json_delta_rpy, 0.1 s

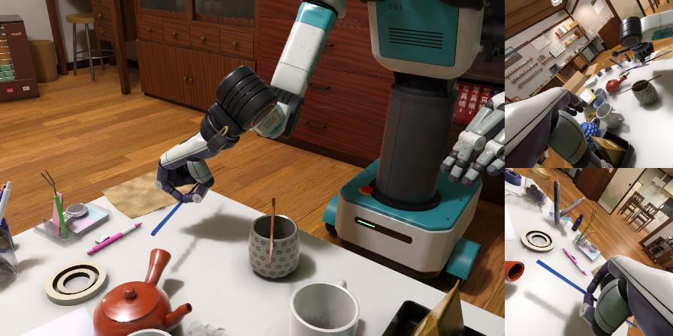R 675 -167 439, 6 2 -100, 32 -95 0, 0, tips 18 40 104, 20 53 102, 7 33 73, -8 29 66, -17 31 58. L 570 250 593, 25 -15 -96, -81 50 -29, 93, tips 15 10 122, 21 -103 119, 4 -105 123, -13 -106 119, -28 -102 98. Camera 1083 308 817, -70 -56 -45, -63 78 1

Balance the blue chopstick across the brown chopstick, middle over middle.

{"right": {"position": {"x": -1.2, "y": 3.1, "z": 4.0}, "rotation": {"roll": 0.3, "pitch": -0.2, "yaw": 2.1}}}
